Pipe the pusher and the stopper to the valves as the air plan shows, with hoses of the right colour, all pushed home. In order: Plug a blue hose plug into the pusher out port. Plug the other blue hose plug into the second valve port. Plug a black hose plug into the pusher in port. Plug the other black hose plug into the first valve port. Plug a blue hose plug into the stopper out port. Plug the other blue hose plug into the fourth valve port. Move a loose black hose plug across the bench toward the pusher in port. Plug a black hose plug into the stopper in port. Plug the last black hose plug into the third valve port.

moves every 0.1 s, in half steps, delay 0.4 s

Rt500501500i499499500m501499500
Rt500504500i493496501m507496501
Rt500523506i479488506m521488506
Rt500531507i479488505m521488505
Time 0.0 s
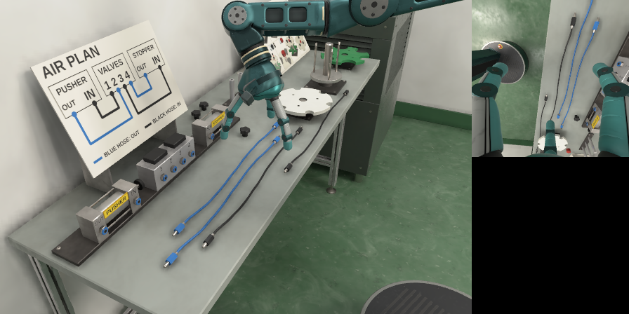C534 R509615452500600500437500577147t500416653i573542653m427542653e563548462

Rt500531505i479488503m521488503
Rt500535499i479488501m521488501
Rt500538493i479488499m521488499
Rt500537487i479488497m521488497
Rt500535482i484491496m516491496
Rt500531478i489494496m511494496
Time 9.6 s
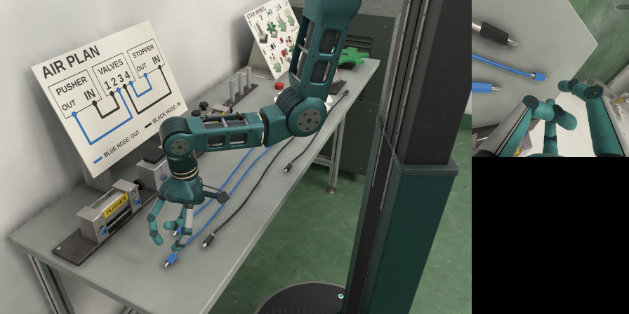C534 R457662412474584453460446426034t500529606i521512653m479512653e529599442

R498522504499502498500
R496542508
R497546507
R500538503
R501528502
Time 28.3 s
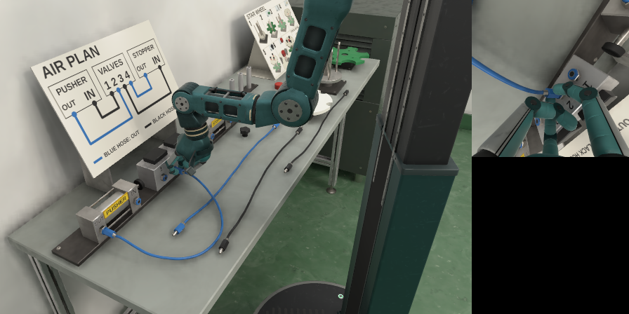C534 R455665483457587526425450544022t500529606i512507650m487507649e528599452

Ri508505498m492505498
Ri510506500m490506500
Ri504502502m496502503
R500500500t500500499i500500504m501500504
Rt500500498m504498503
Rm503498502
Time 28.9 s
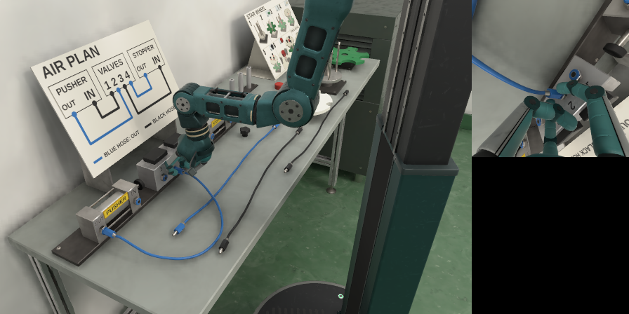C534 R456665483457587526425450544032t500529606i519511648m481511647e528599452

Ri498499501
Rt500500501
hold
Rt500500502
R500496500
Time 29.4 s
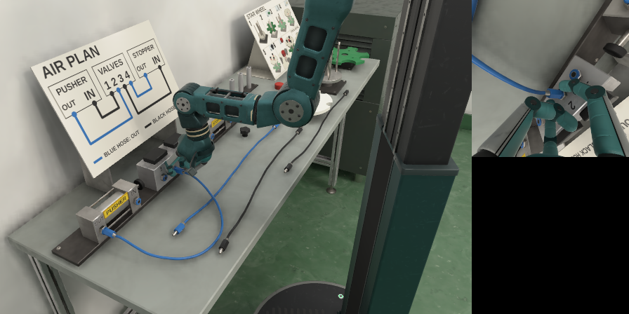C534 R456665483457587526425450544035t500529604i521512652m479512652e528599452

R503482498502500503500
R511466495504500509500
R538452478509498516500
R563446460511492519500
R563458443509470516500
R548478436503448508500
R529494435500434500500
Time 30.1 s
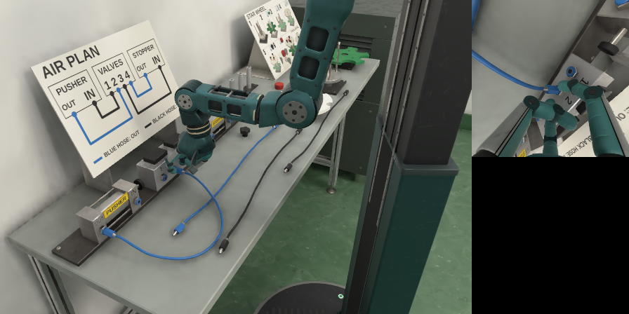C534 R456661482455585527427447543034t500529606i520512653m480512652e531599451

R519500440499432496500
R513502442499432496500
R513502442499430496500
R514502441501430494500
R514502441503430493500
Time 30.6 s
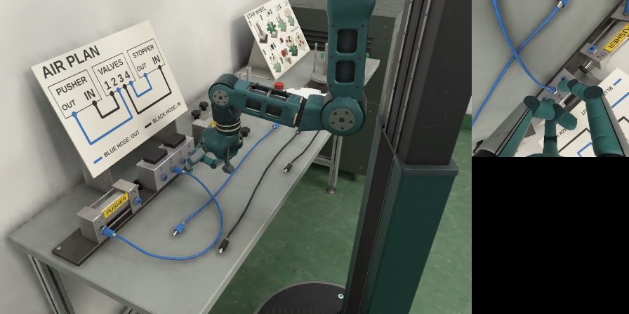C534 R469653468440579513423438516034t500529606i520512653m480512652e553600443

R513502439503432493500
R511502440501432494500
R510504439502432496500
R512508437505434497500
R513524436503448498500
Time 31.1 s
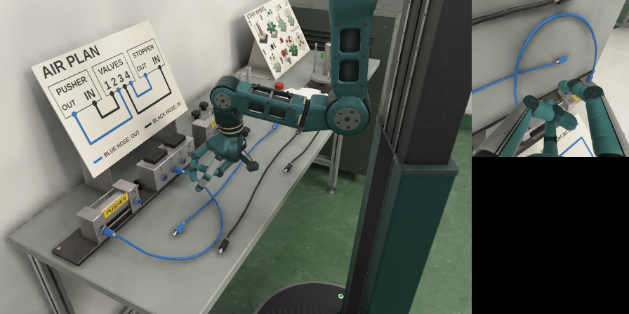C534 R473653451447582477426442466034t500529606i520512653m480512652e554600443

R514542443502466499500
R510542459500484500500
R507530475
R503516490
hold
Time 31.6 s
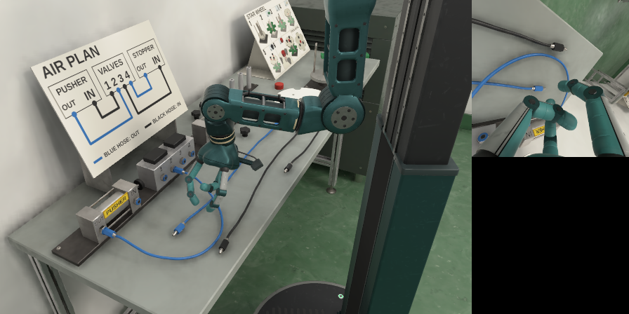C534 R476656434471585455455447429034t500529606i520512653m480512652e551600446

hold
hold
R519502489502492499500
R539508479502484499500
R545520477499480498500
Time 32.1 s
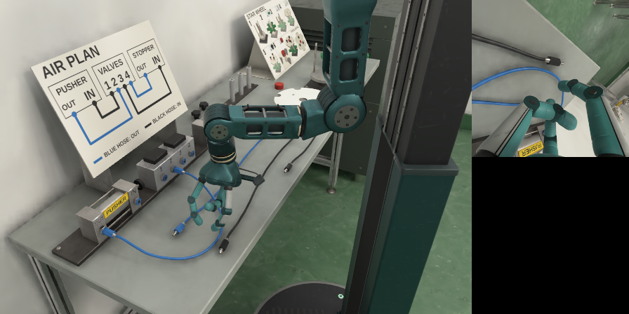C534 R478663428474585453460447426034t500529606i520512653m480512652e551600447

R540532481499482498500
R523536488
R508536497500496500500
R500528500
R500518500
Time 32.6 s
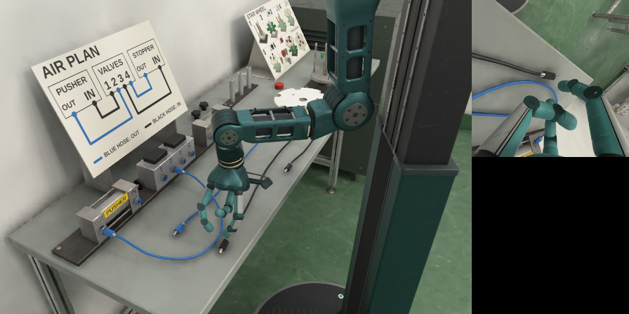C534 R485666424480585451468447422034t500529606i520512653m480512652e555599448

R502508499
R506502498
R509500499
R506502498
hold
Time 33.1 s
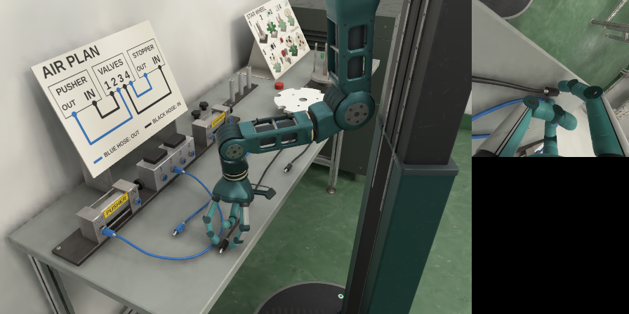C534 R487673423482585450470447421034t500529606i520512653m480512652e556599448

R497504500
R496506501m500500501
R497504502
R498502501
hold
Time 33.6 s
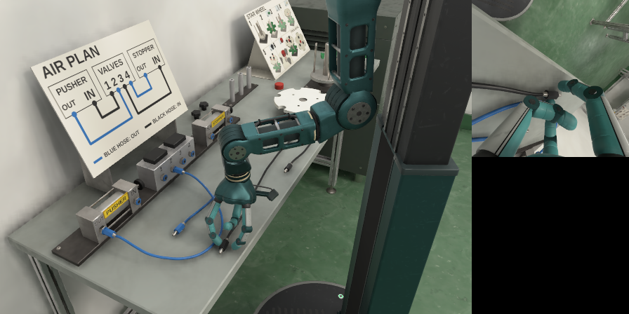C534 R489673423482585450470447420034t500529606i520512653m480512652e557599448

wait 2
Ri489493498m512493498
Ri482490490m518490490
Ri482490490m518490490
Ri483490489m517490489
Ri483490488m517490488
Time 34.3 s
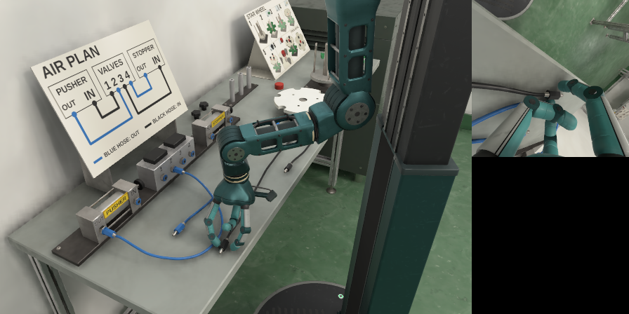C534 R488674423482585450470447420034t500529606i520512653m479512653e556599448

hold
Ri483490489
Rm517490489
Rt500500499
hold
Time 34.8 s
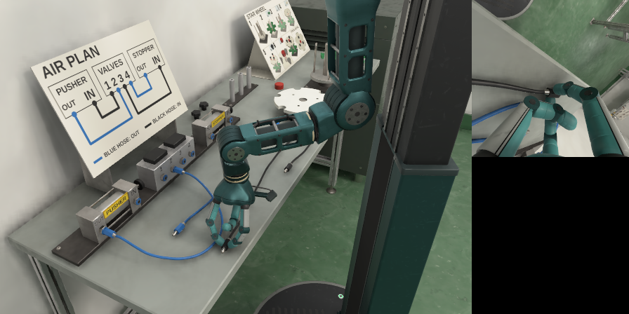C534 R488674423482585450470447420022t500529606i513507650m488507650e556599448

hold
R500486500498500501500
R495466496494502502500
R477440492491510504500
R456424487489520505500
R429426480487530507500
R407440473489540505500
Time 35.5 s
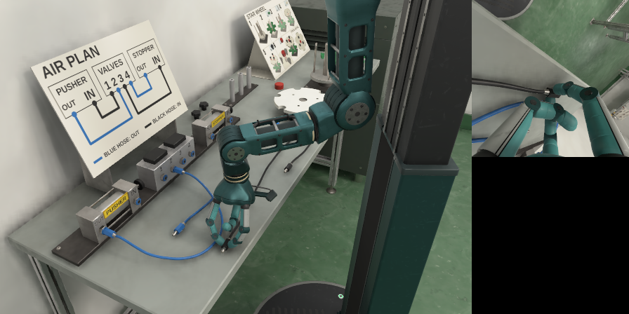C534 R488673423482585450470447421022t500529605i513507650m488507650e556599448

R392466466492548503500
R387488465497554500500
R390498473500558500500
R401498485502560499500
R426498506502564499500
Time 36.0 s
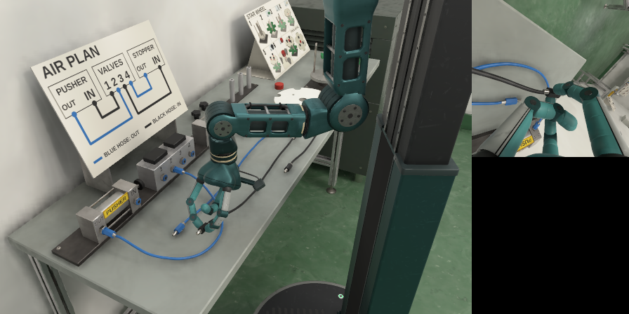C534 R474656419467579448458438434021t500529606i513507650m488507650e550600447

R452498529502564496500
R480500551501564494500
R498498566501564494500
R508498573501564492500
R507500576501564492500
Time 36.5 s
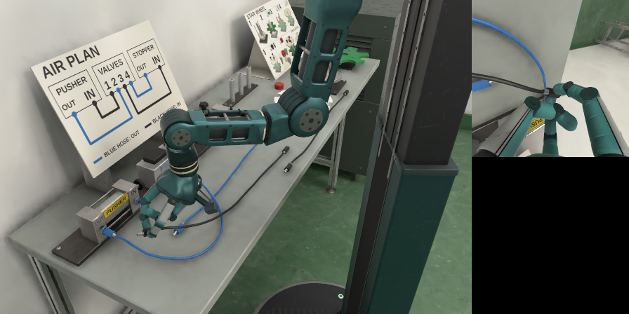C534 R446654415445579472430438465022t500529605i513507650m488507650e529599442

R502510575499560488500
R497522568497552485500
R488536548496532483500
R480542527496514483500
R482536513495504486500
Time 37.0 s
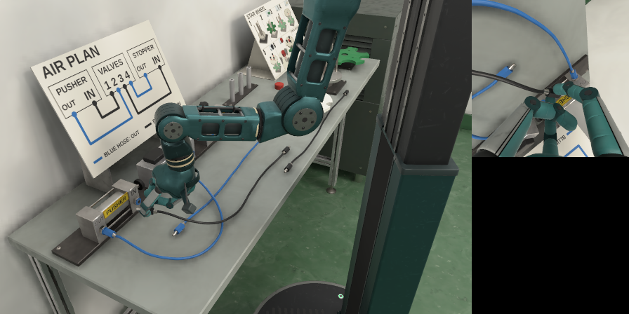C534 R445654432444583507418444510021t500529606i513507650m488507650e527599443

R489522505496500491500
R497510502
hold
R500500500
hold
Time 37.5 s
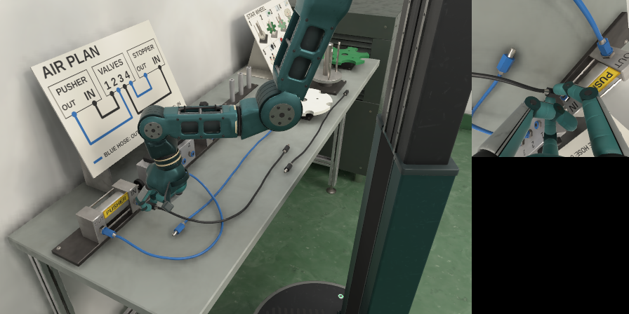C534 R442663444459590516417456533021t500529605i513507650m488507650e517596444

R498500501500502500500
R496500505500512500500
R493500510500520500500
R491500511500520500500
R491500509500514500500
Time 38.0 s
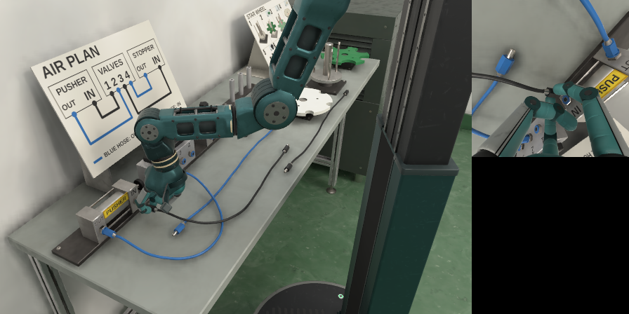C534 R442665444461591516416458533021t500529606i513507650m488507650e515595444

R490500507
R487498507
R486498508
R486498508
R485498506497500502500
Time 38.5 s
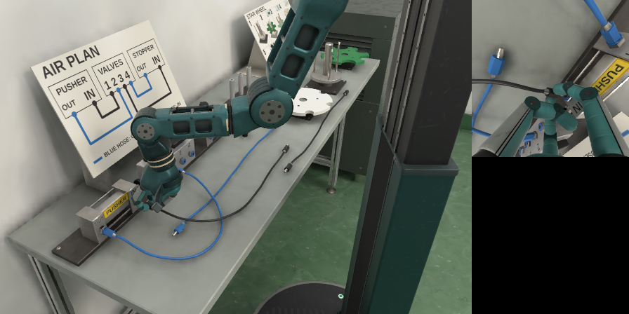C534 R440665446463591521421458544021t500529605i513507650m488507650e513595445

R481496508493500505500
R478496511489500508500
R478496511485500510500
R475494510490500510500
R474494511
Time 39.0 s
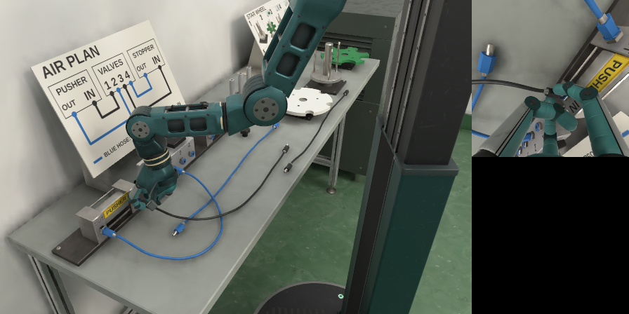C534 R438665448463591520421458545021t500529606i512507650m488507650e510594445

R473496507509500499500
R472496505521500492500
R472496503529500489500t500500501
R474496501527500490500
R481494501512500499500
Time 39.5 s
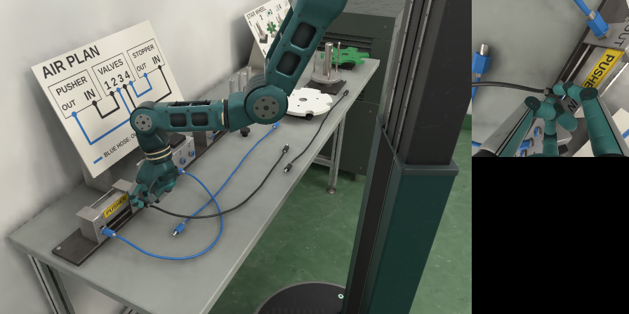C534 R437664448460591512422459548021t500529605i512507649m488507649e510594447

R483494504494500509500
R492498506487500512500
R500500503488498511500
R503500500
R506502498
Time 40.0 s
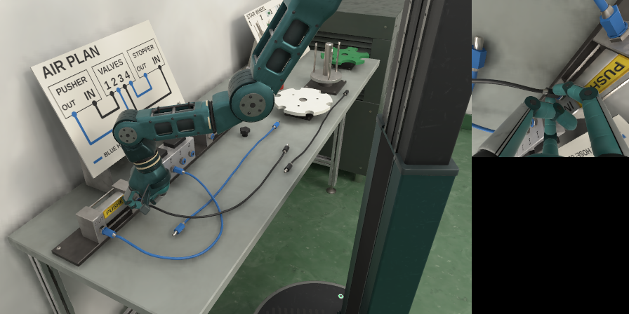C534 R435665449469591528419459541021t500529606i512507649m488507650e503590444

hold
hold
R504502499i500500497m500500497
Ri508505498m492505498
hold
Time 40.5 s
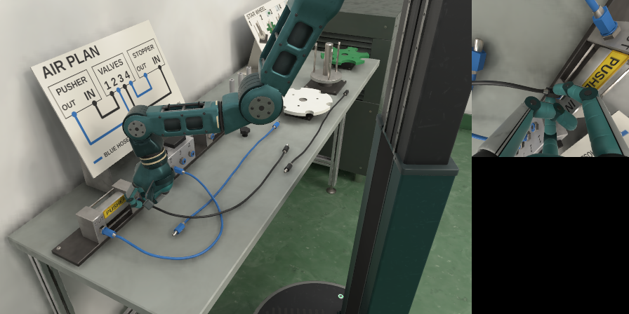C534 R436665449463590521421457544021t500529606i512507650m488507650e508593445

Ri508505498m492505498
Rt500500498i507504502m493504502
Ri502501504m498501504
Ri498499503m502499503
Ri497498503m502499503
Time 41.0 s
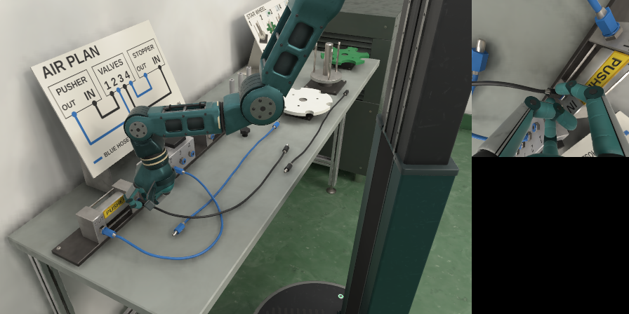C534 R436665449463590521421457544029t500529606i518510648m483510648e509593445

Rt500500501
hold
Rt500500502
hold
R500496500
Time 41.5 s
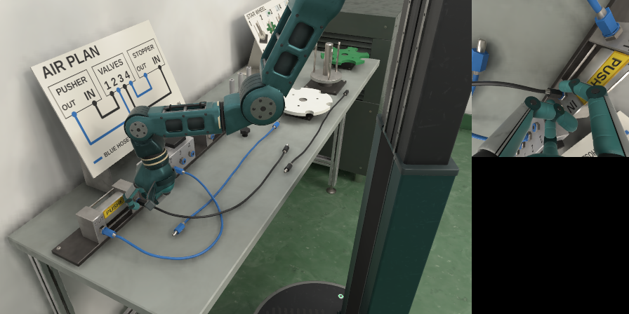C534 R436665449463590521421457544035t500529604i521512651m479512651e509593445

R503482498502500503500m501500500
R511466495503502508500
R536452482509502516500
R564448476511504519500
R589460500512518516500
R600476537507534510500
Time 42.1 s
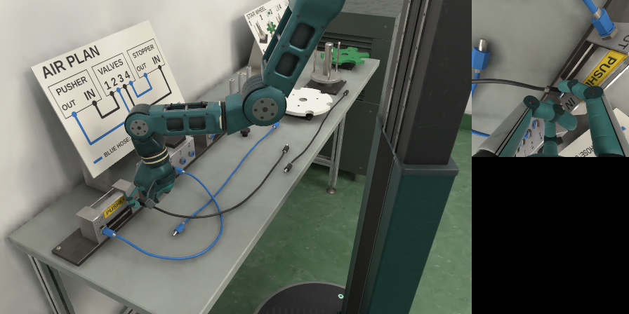C534 R437662448462590522422456544034t500529607i520512652m479512652e510594445

R601492566503544505500
R595500582500548500500
R592502587499550498500
R592502587499550498500
R593502586500550500500
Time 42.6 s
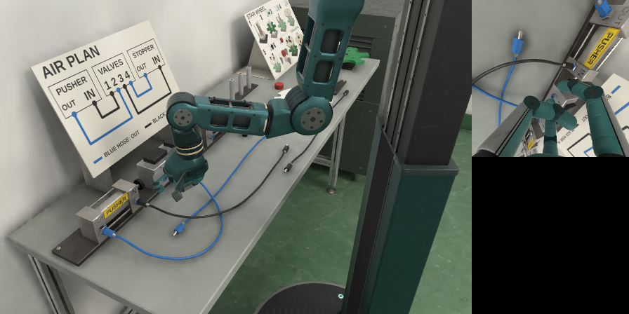C534 R456652451456583536436443552034t500529607i520512652m480512652e533600445

R593502586502550499500
R593502586500550497500
R592502587499550498500
R592502587499550498500
R589502586500550500500
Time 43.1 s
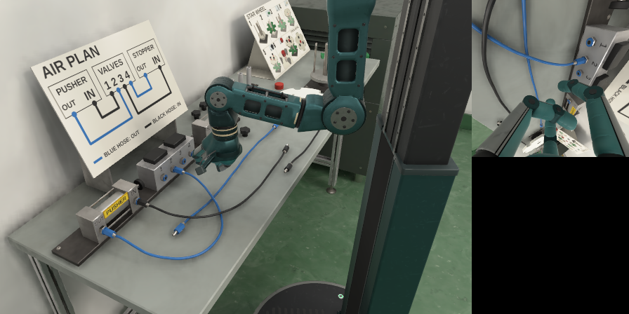C534 R482653474476583550465445576034t500529607i520512652m480512652e552600444

R592502587502550499500
R593502589500550497500
R590504588499548498500
R585512584499544498500
R569528569500530497500
